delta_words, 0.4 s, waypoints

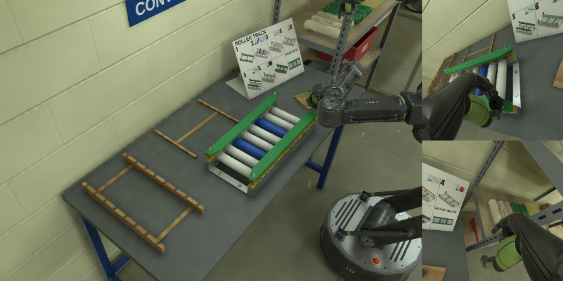R 632 802 1661, 0 100 0, -19 0 98, 34, tips 15 13 124, 15 81 126, 6 44 74, -10 40 66, -21 39 60. L 465 1001 1257, 0 100 0, 99 0 -16, 25, tips 15 -26 124, 24 -67 125, 6 -66 125, -10 -42 56, -22 -42 51. Base. Camera 1156, 0 70 72, 100 0 0

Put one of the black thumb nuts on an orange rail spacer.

R right 1 away 1 tipaway 0 close 1t500500500i500500500m500500499r500500499l500500500 L down 1 tipaway 0 close 13t501483495i499508498m500508497r500500500l500500500 B500499500
